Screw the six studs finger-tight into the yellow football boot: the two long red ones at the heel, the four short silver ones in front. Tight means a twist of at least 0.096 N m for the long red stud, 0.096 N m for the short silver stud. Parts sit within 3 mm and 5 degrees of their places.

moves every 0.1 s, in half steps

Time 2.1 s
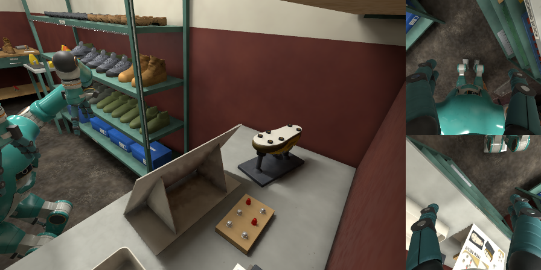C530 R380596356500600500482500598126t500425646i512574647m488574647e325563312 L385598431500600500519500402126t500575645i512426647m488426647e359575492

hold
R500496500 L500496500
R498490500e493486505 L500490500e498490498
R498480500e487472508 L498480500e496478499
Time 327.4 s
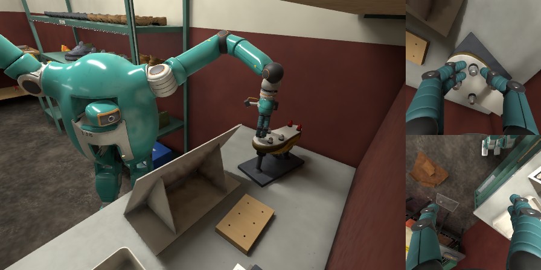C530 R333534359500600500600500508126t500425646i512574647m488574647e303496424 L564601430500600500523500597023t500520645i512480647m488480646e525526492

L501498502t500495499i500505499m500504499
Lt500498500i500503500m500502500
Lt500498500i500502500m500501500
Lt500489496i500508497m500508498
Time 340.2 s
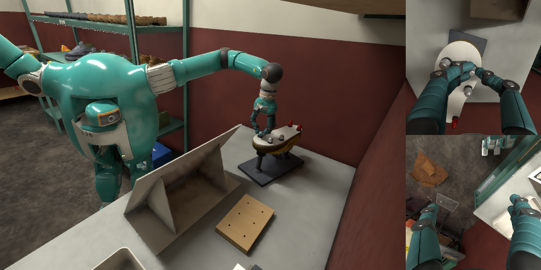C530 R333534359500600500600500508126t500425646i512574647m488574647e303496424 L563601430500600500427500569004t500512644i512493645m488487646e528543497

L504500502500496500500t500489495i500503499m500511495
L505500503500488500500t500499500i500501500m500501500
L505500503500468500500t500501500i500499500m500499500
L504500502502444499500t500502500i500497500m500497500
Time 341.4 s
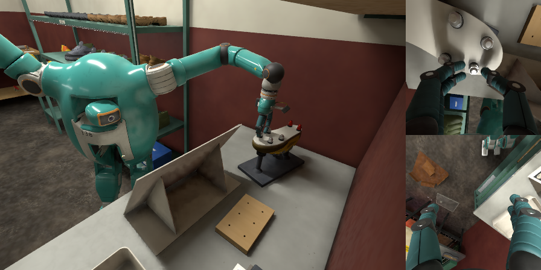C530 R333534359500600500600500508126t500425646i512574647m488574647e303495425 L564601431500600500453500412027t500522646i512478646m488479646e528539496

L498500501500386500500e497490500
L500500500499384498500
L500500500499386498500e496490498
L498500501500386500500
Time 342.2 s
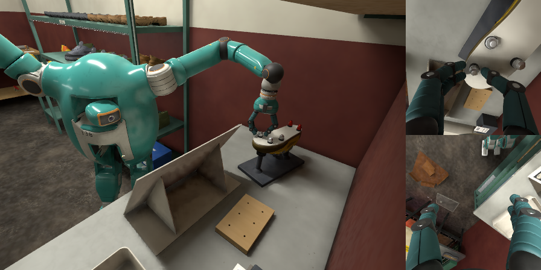C530 R333534359500600500600500508126t500425646i512574647m488574647e303495425 L564601431500600500596500470026t500522646i512479646m488479646e526533495

L502500499500386500500e499488496
L500500500500386500500
L500500500500386500500e496486495
L500500500500386500500
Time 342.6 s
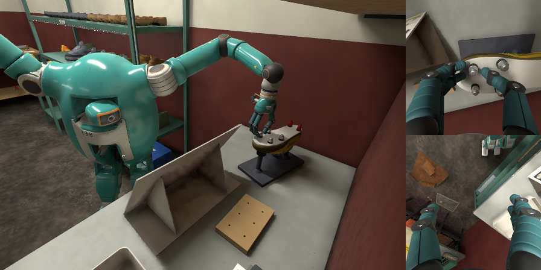C530 R333534359500600500600500508126t500425646i512574647m488574647e303495424 L564601431500600500584500555026t500522646i512479646m488479646e526530494

L502500499500386500500e498486494
L500500500500392500500
L500500500500418500500
L498502501500450500500e499498498
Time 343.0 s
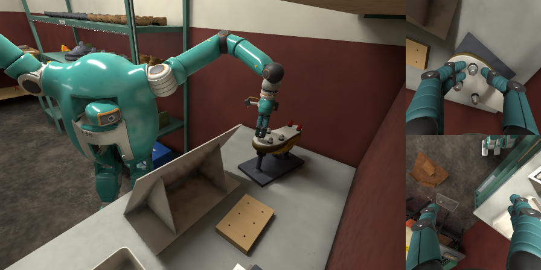C530 R333534359500600500600500508126t500425646i512574647m488574647e303495425 L564601431500600500529500596026t500522646i512479646m488479646e525526492

L500502500500476500500
hold
hold
hold
Lt500495500i500504500m500504500
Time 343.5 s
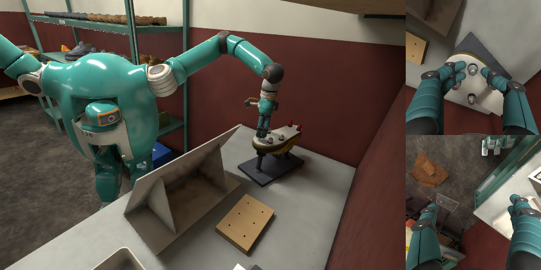C530 R333534359500600500600500508126t500425646i512574647m488574647e303495425 L564601431500600500523500597026t500522646i512479646m488479646e525526492

Lt500489500i500511500m500511500
Lt500494498i500504499m500504499
L500498500500504500500t500497500i500502500m500502500
L499498498500520500500t500498499i500501500m500501500
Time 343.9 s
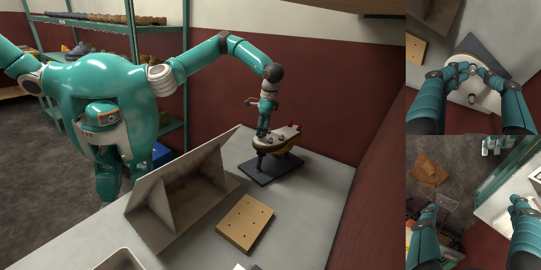C530 R333534359500600500600500508126t500425646i512574647m488574647e303496424 L564601431500600500526500597014t500516645i512485646m488485646e525527492

L499500498500540500500t500489496i500508498m500508498
L499500498500566500500t500480492i500515495m500515495
L500500497500588500500t500477489i500517493m500517493e502516506
L499498496500596500500i500511494
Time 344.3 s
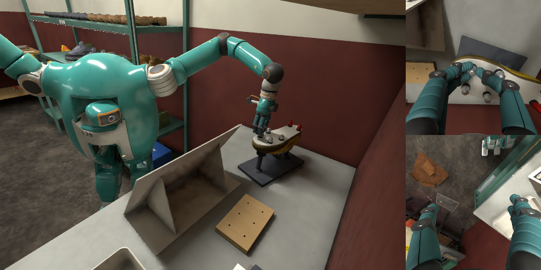C530 R333534359500600500600500508126t500425646i512574647m488574647e303496424 L564601431500600501572499569005t500512645i512492644m488489646e525528493

L497498497500598500500t500479489i500512495m500516493e505516506
L497498497498598501500
L497498497498600501500i500511495
L496498495500598500500e504514502
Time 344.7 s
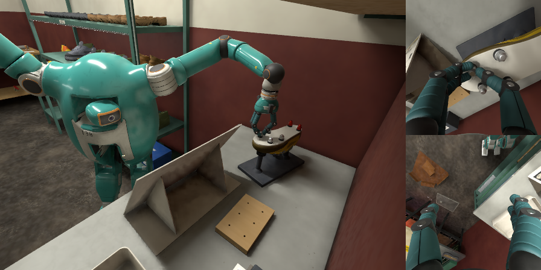C530 R333534359500600500600500508126t500425646i512574647m488574647e303495425 L564601431500600500600500502004t500512645i512492644m488489646e526531494

L495498497500598500500
L495498497500600500500e503514503
L496498498500598500500
L494498499500598500500e501514504
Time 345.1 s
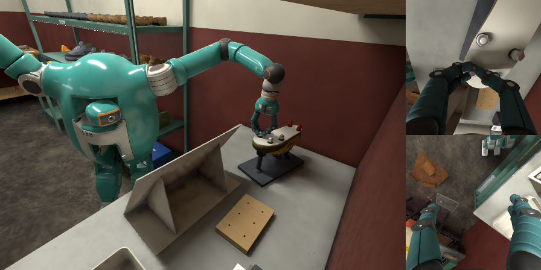C530 R333534359500600500600500508126t500425646i512574647m488574647e303496424 L565601430500600501575500433004t500512645i512492644m488489646e527534494

L494498499500600500500
L496498501498600501500e501514504
L494496502500598503500
L495496504501598502500e501512504
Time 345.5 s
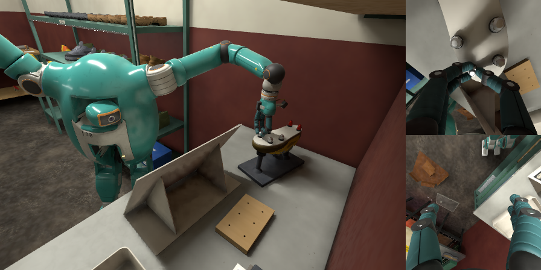C530 R333534359500600500600500508126t500425646i512574647m488574647e303496424 L564601430500600501509501400004t500512645i512492644m488489646e527536495

L495496504500594500500
L495496504500578500500
L497496505500564500500e501510504
L497496505501556502500
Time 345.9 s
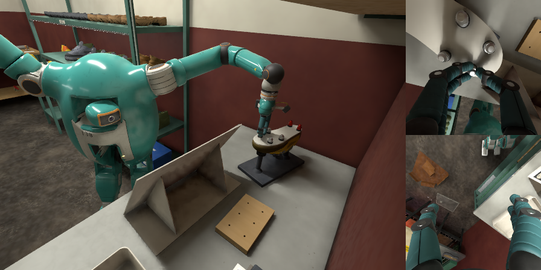C530 R333534359500600500600500508126t500425646i512574647m488574647e303496424 L564601430501600500458501409004t500512645i512492645m488489646e528538495

L498496507501554502500
L498496507501554502500
L498496507500554500500e499510506
L499496506500552500500
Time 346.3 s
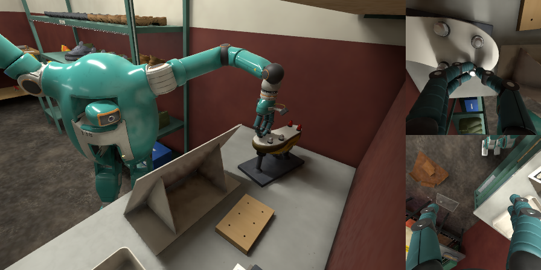C530 R333534359500600500600500508126t500425646i512574647m488574647e303495425 L564601430501600500422500438004t500512644i512492645m488489646e528539495

L499496506501552502500
L499496506501554502500
L501496507500554500500e498508504
L501496507500554500500
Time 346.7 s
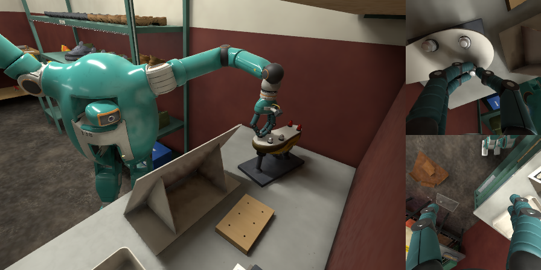C530 R333534359500600500600500508126t500425646i512574647m488574647e303495424 L564601430500600500403500474004t500512644i512492645m488489646e528540496

L501496507501554502500
L499496506501554502500e501508502
L499496506502554499500
L501496504502554499500
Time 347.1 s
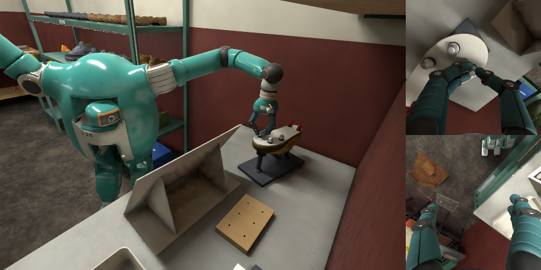C530 R333534359500600500600500508126t500425646i512574647m488574647e303496424 L563601430500600500401500516004t500512644i512492645m488489646e528542496

L502496506500554500500t500480490
L502496506501552502500e501508502
L504496505501554502500
L503496503500554500500
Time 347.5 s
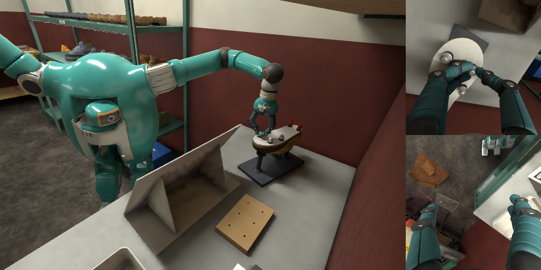C530 R333534359500600500600500508126t500425646i512574647m488574647e303495425 L563601430499600500416500554004t500512645i512491645m488489646e528543496

L503496503502550499500t500481491m500515493
L504496502502530499500
L504496502500510500500
Lt500482491i500511495m500514493
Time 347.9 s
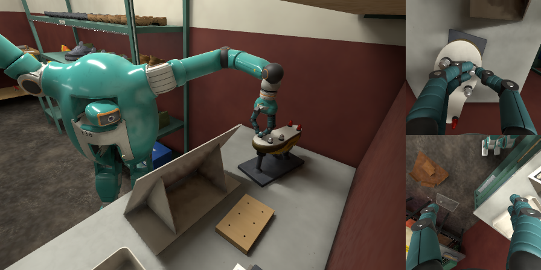C530 R333534359500600500600500508126t500425646i512574647m488574647e303495424 L563601431500600500427500569004t500511645i512491645m488489646e528543496

Lt500483491i500510495
L500500500500500500500t500484492m500513494
hold
hold
hold
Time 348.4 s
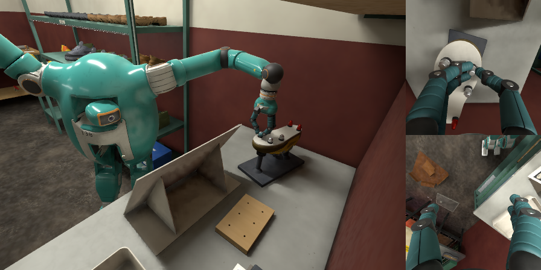C530 R333534359500600500600500508126t500425646i512574647m488574647e303495425 L563601431500600500427500569004t500512645i512491645m488489646e528543496

L503498500502496499500t500486493i500509496m500511495
L504498502502488499500t500494497i500504498m500505498
L504496502500468500500t500501500i500499500m500499500
L504498502500444500500t500502500i500498500m500498500
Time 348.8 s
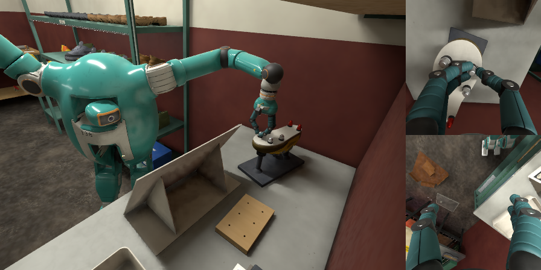C530 R333534359500600500600500508126t500425646i512574647m488574647e303495424 L563601430500600500420500560006t500513645i512491645m488488646e528542496

L504498502502416499500t500503500i500496500m500497500e499496498
L504500502502398499500t500503500i500495501m500496500
L503502503500390500500t500507500i500489501m500493500e498492501
L500500503500388500500t500508500i500487502
